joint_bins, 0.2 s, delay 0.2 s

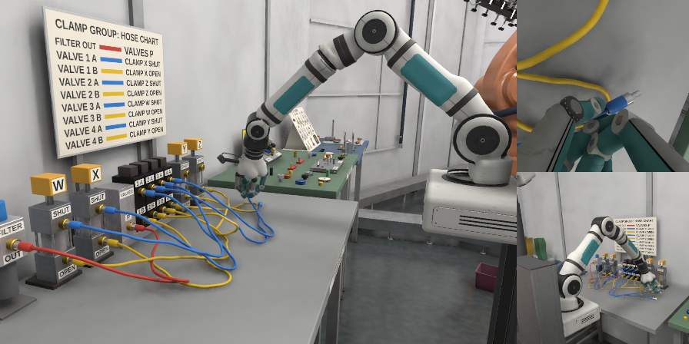R joints -1 40 93 -28 35 144, 708 -52 44, 27 -26 -93, -53 -84 9, 17, tips 0 -10 148, -20 6 93, 17 23 146, -6 9 147, 13 4 124. Torso joints 670. Base. Camera 160 1069 393, 40 -89 -22, -91 -41 1

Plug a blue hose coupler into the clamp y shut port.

128 123 129 137 128 110 4 128 128 128 128 128 128 128 128 128 128 128 128 128 128 128 128 128 128 128
